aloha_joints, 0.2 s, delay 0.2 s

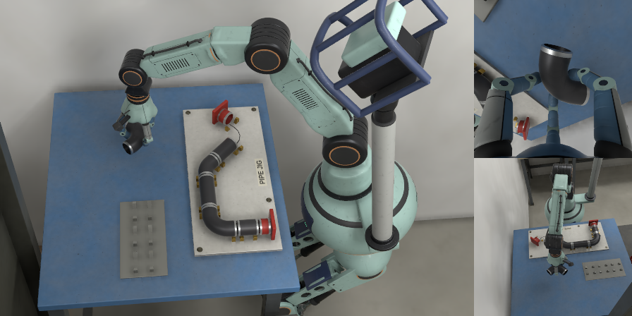R joints 14 21 86 3 62 54, 502 -121 955, 1 0 -100, 37 -93 0, 42, tips 0 -27 145, 31 17 147, -22 13 145. Torso joints 187. Camera 437 1238 2453, -10 -64 -76, -99 11 4
[0.237, 0.366, 1.503, 0.048, 1.085, 0.939, 0.30, 0.000, -0.027, 0.145, 0.031, 0.017, 0.147, -0.022, 0.013, 0.145, 0.187]

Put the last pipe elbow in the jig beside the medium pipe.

[0.334, 0.154, 1.839, 0.077, 0.971, 0.772, 0.19, 0.001, -0.020, 0.143, 0.012, 0.006, 0.139, -0.009, 0.014, 0.142, 0.187]
